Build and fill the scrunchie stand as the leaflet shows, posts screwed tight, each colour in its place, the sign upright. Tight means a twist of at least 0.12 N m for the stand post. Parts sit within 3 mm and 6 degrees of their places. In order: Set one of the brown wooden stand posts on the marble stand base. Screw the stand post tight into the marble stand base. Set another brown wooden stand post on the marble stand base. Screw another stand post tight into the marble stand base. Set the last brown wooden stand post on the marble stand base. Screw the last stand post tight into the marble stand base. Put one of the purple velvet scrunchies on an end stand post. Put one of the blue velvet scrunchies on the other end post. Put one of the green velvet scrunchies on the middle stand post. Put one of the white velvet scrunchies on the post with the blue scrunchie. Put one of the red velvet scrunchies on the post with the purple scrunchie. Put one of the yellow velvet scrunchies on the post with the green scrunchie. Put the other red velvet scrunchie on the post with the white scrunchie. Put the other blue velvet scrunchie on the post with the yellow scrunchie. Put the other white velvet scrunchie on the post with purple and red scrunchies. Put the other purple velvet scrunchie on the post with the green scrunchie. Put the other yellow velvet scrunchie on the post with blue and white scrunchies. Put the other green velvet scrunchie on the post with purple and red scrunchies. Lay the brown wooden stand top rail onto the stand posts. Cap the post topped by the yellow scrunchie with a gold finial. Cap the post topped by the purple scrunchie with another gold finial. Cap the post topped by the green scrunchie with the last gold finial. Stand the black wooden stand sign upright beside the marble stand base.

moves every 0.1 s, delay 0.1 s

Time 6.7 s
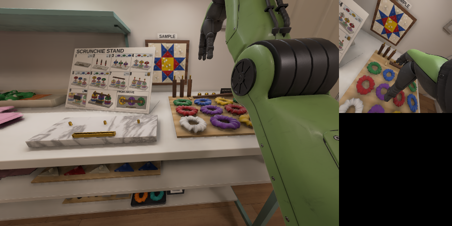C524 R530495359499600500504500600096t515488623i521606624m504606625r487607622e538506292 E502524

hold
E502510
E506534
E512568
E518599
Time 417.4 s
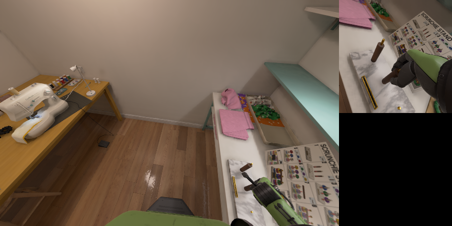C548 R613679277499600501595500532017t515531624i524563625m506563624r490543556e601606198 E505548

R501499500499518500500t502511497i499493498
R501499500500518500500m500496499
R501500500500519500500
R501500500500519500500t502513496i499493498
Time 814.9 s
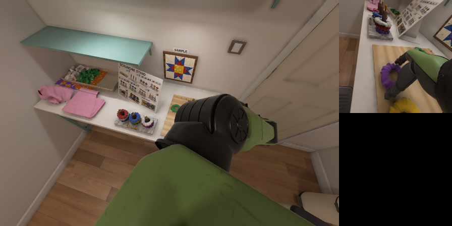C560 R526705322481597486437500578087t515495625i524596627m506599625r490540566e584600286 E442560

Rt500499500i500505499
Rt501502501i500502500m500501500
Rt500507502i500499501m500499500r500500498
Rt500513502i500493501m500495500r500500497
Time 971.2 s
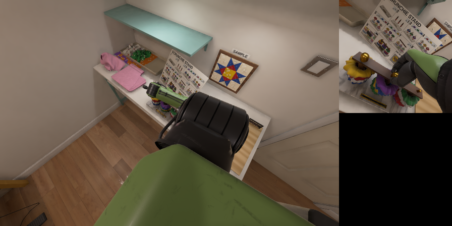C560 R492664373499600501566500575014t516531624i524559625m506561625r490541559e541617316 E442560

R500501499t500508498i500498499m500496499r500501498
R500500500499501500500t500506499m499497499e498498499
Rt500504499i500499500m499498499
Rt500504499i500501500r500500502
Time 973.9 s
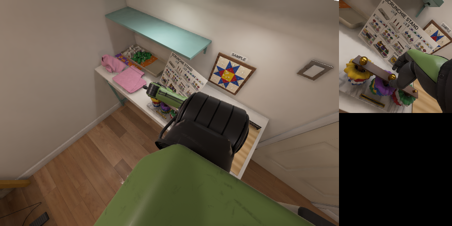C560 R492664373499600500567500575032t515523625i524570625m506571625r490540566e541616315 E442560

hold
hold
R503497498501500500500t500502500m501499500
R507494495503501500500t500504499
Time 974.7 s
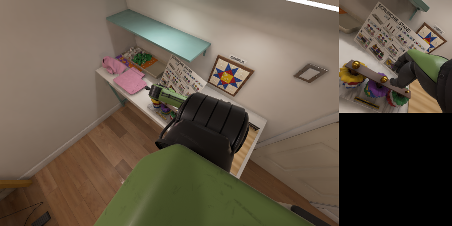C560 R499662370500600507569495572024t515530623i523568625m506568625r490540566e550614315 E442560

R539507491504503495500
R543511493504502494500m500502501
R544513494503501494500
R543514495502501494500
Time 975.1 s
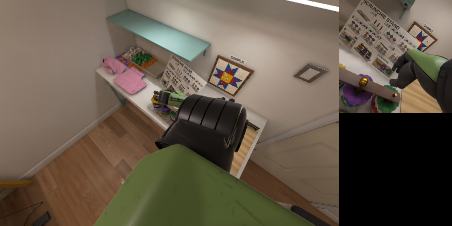C560 R516665367508599512571485569028t515526624i524568625m506569625r490540566e563607313 E442560

R542514496501501494500
R542514497501500494500
R542514497501499495500
R543514498500499495500
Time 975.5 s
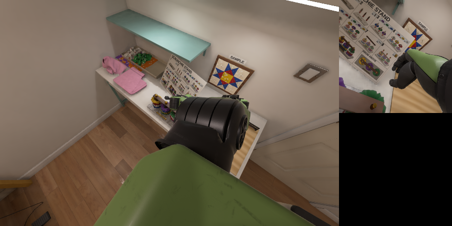C560 R535671365516598514569478569028t515525624i524568625m506569625r490540566e573599312 E442560

R543514497500499496500
R543513498499499496500
R543513498499499496500
R543512498499499497500
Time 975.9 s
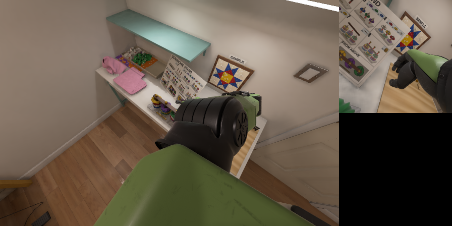C560 R553677364522596514567474570028t515525624i524568625m506569625r490540566e579592311 E442560

R543512497499499498500
R544512496498499498500
R544511496498499499500
R543510496498499500500
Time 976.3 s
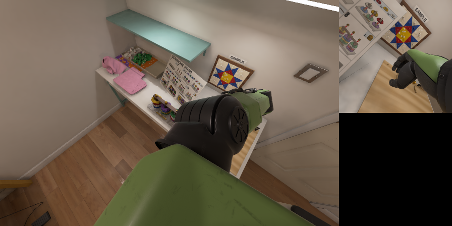C560 R572683363525596512565474572028t515525624i524568625m506569625r490540566e583586310 E442560

R543509496497499500500
R544509496497499500500
R545508496497500501500
R546506496497500502500
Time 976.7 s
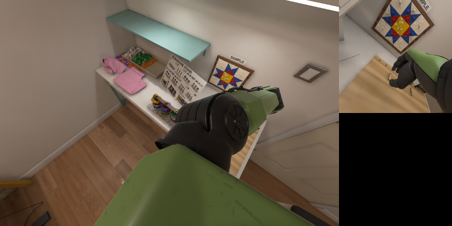C560 R591687362524597509564478574028t515525624i524568625m506569625r490540566e586582308 E442560

R546504496497500502500
R546502495497500502500
R546500493497501503500
R546498493497501504500
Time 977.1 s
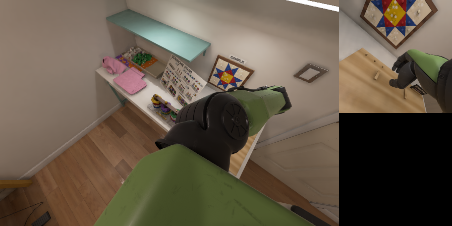C560 R611689359521598504565483574028t515525624i524568625m506569625r490540566e589580306 E442560

R546495493497501504500
R544494493498501505500
R542493491498501506500
R540493490498501507500
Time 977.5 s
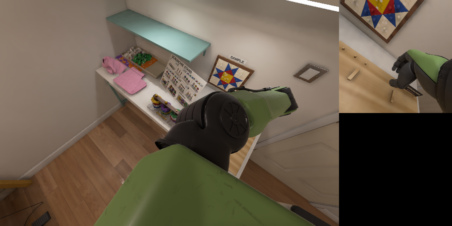C560 R630687356513599500567491574028t515525624i524568625m506569625r490540566e590580303 E442560

R533494491499501507500
R524496493501502508500
R513498496501501506500
R505500498501501504500
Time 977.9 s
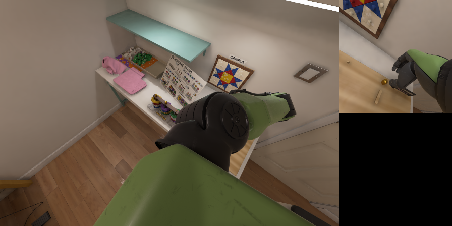C560 R642685353502600499569499573028t515525624i524568625m506569625r490540566e589584301 E442560

hold
hold
hold
hold
hold
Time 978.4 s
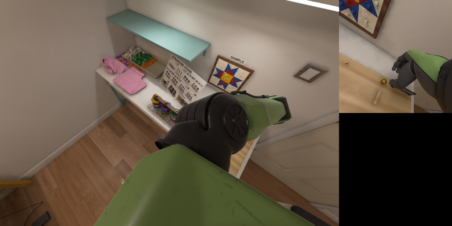C560 R643685352500600500569500572028t515525624i524568625m506569625r490540566e589585300 E442560

R500499501
hold
hold
R500500500
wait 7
R500501500
R500507500e499508500
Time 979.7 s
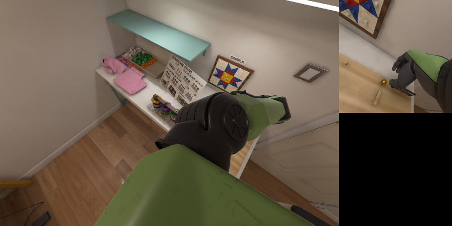C560 R643685353500600500569500572028t515525624i524568625m506569625r490540566e588586301 E442560

R500515500e500516500
R500523501e498525500
R500527501500500500500e496531499
R500528500e495533499
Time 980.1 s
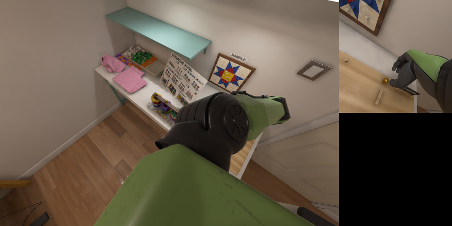C560 R643686353500600500569500573028t515525624i524568625m506569625r490540566e588588300 E442560

R500525500e497529500
R500523500e499524500
R500520500e502519500
R500515500e505511501
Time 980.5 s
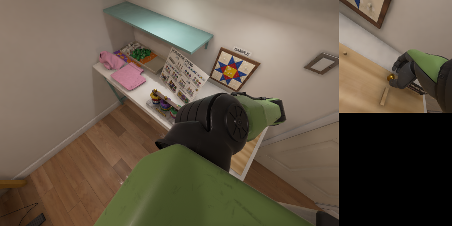C560 R643686353500600501569500573028t515525624i524568625m506569625r490540566e588589300 E442560

hold
hold
hold
hold
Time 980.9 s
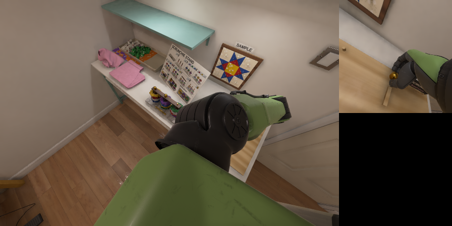C560 R643685353500600500569500572029t515525624i524568625m506569625r490540566e589585301 E442560

hold
Rt500504500i500497500m500496500
Rt500505500i500496500m500495500
Rm500495500
Rt500504500i500496500m500496500
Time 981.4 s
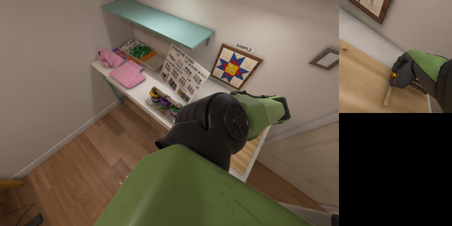C560 R643685353500600500569500572022t515528624i524565625m506565625r490540566e589586301 E442560

Rt500503499i499499500m500498499
Rt501512497i499495499m500494498r500500498
Rt502522492i498490497m499489495r500500497
Rt502526490i498487495m499487494
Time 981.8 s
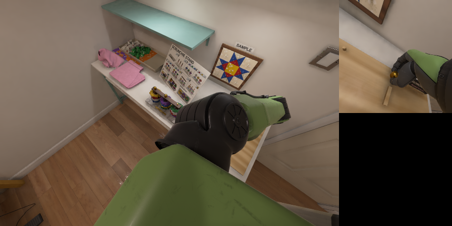C560 R643685353500600500569500572015t516532624i524563625m506562625r490540565e589586301 E442560

Rt502523491i498488496m499488495r500500497
Rt501521492r500500497
Rt501520493i499489497m500489496
Rt501518494i499490497m500491496r500500497
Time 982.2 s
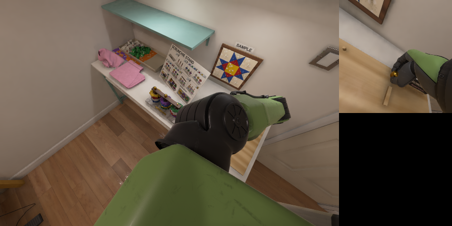C560 R643685353500600500569500572013t516533623i523562625m506561625r490541561e588586300 E442560

Rt501516494i499492497
Rt500512496i499494498m500494497r500501497
R500495500t500510497i499495498m500495498r500501497e500496500
R500488500e500489500
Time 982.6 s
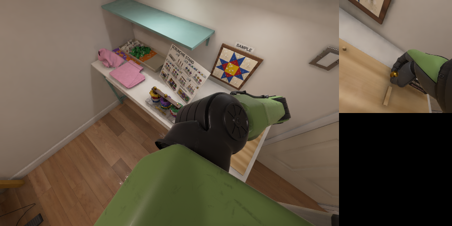C560 R643685353500600500569500572014t516532624i524562625m506561625r490541558e588585300 E442560

R500480500r500501498e501480501
R499474499t500512497e503471501
R499472499t500513496m500494497r500502499e503470501
R499474499t501514496i499494498m499493497e502473501
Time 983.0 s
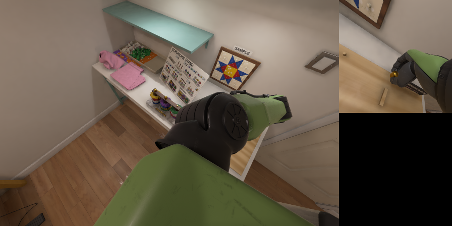C560 R643684353500600500569500572014t515532624i524561625m506561625r490542556e589582301 E442560

R500476499e501476500
R500477500e500478500
R500479500t501513496e499481500
R499484499e496488498
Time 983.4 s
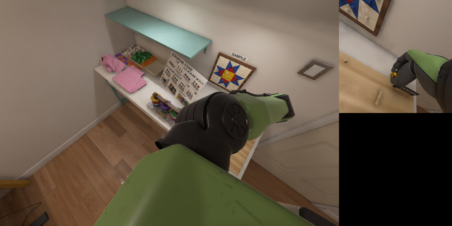C560 R643684353500600500569500572014t515533624i524561625m506561625r490544555e589583301 E442560

R499491499
hold
hold
hold
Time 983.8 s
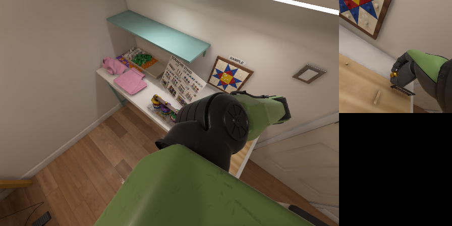C560 R643685353500600500569500572014t515533624i524561625m506561625r490544555e589585301 E442560

hold
R497499500499498501500
R494499501499497501500
R486501502498496501500
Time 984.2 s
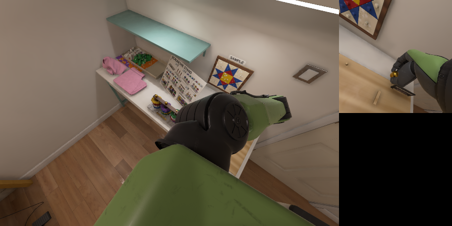C560 R642685353499600499568501574014t515533624i524561625m506561625r490544555e589584301 E442560

R479503504497494501500
R471506505497493501500
R465509507498494499500
R460510507499495498500
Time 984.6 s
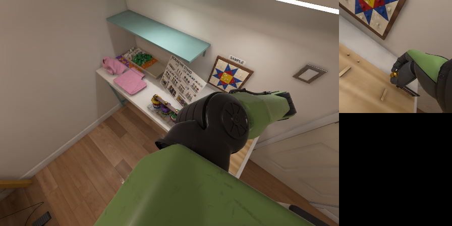C560 R632687355498600495561505579014t515533624i524561625m506561625r490544555e590580303 E442560

R456510507500495498500
R455509507500495497500
R455507506501496497500
R454504506501496497500
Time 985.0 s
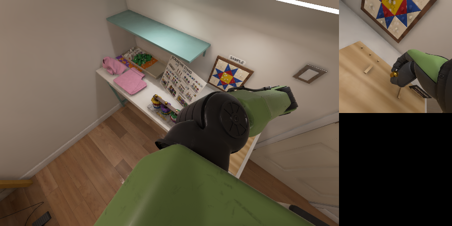C560 R614691358503600495556503583014t515533624i524561625m506561625r490544555e589578306 E442560

R454502505501496497500
R454499505501496498500
R453496504501495498500
R454494503501495498500
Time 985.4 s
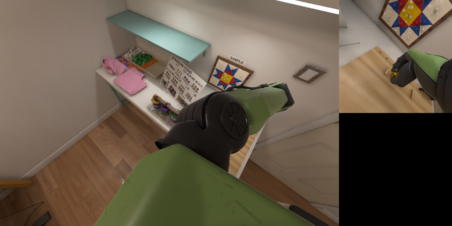C560 R594692360507600497551499586014t515533624i524561625m506561625r490544555e587578310 E442560

R455493502501495498500
R456490502501495499500
R456489501501494499500
R456488499500493500500
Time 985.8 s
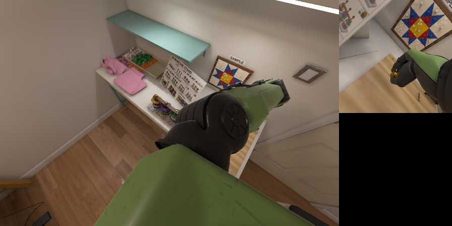C560 R575688361510599500544496590014t515533624i524561625m506561625r490544555e585577314 E442560

R456487498500493501500
R457485497500492501500
R457484498500492501500
R457484497500491501500
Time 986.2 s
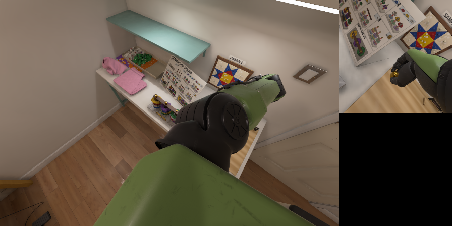C560 R556682360510600501534495594014t515533624i524561625m506561625r490544555e583576318 E442560

R456484497500490501500
R457483496500489502500t501512496i498493498m501494498
R458482494499489502500
R459481492499488503500
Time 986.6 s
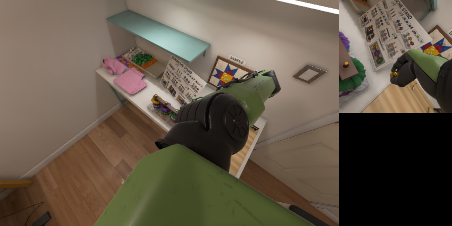C560 R538675359508600503519496598014t515533624i524561625m506561625r490544555e580575322 E442560

R460482490499487503500
R462485490498486503500
R465489492498487503500
R472493495499489503500
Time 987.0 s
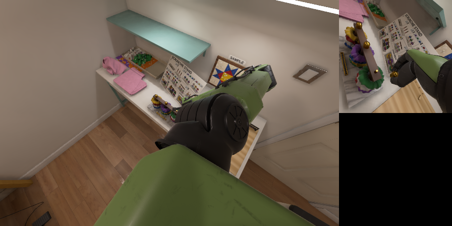C560 R521668355503600502500498600014t515532624i523561625m507562625r490544555e578574325 E442560

R479498497499491503500
R487501499499493502500
R492503501499495502500
R496502501
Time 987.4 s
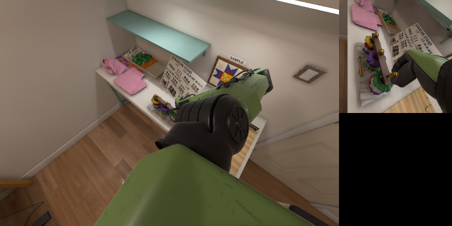C560 R513667354500600500488500599014t515532624i523561625m507562625r490544555e578577324 E442560

hold
hold
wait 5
R499500500
R499500500500499500500
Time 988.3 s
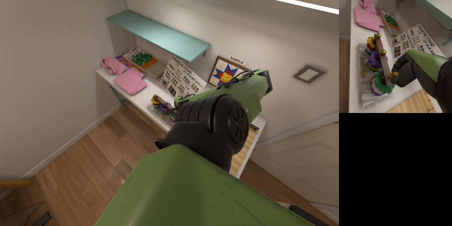C560 R513668354499600500487500599014t515532624i523561625m507562625r490544555e578578323 E442560

hold
R499499501
hold
hold
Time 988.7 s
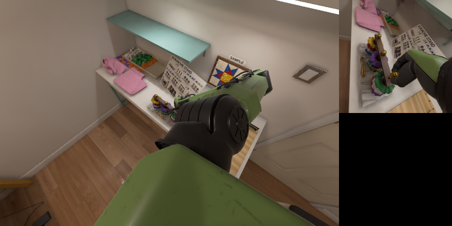C560 R512668354499600500486500599014t515532624i523561625m507562625r490544555e578577324 E442560

hold
hold
hold
R499500499
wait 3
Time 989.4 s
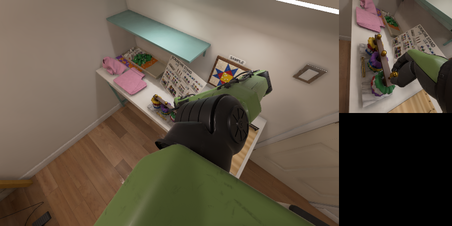C560 R512668354499600500486500599014t515532624i523561625m507562625r490544555e578578323 E442560

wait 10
R500499500t502512497
hold
hold
hold
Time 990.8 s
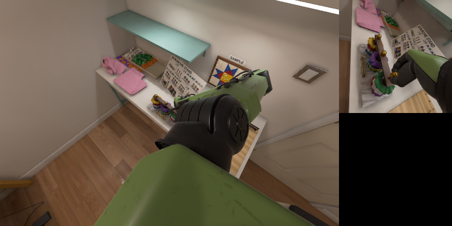C560 R512668354499600500486500599014t516532624i523561625m507561625r490544555e578577324 E442560

Rt501511497i499495499m499495498
R500502500t501510497
R500507500t501509497e501508498
R500512499t500508498m500496499e500512500
